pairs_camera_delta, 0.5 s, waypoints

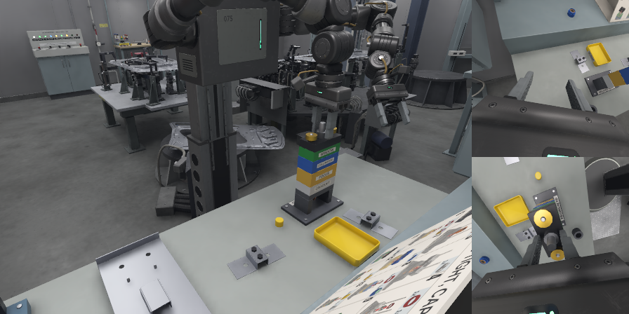R 230 -69 751, 2 89 45, -49 -38 78, 37. L 504 -115 897, 11 94 -32, -99 8 -11, 66. Base. Camera 528, -2 -89 -45

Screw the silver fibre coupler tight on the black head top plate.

R: position x=+0 y=+1 z=+1 rotation rx=+0.3 ry=+8.4 rz=+4.2 grip=-22 | L: position x=+0 y=-1 z=+0 rotation rx=+0.0 ry=+0.1 rz=+0.0 | base forward=+0 left=+0 turn_left=+0.0
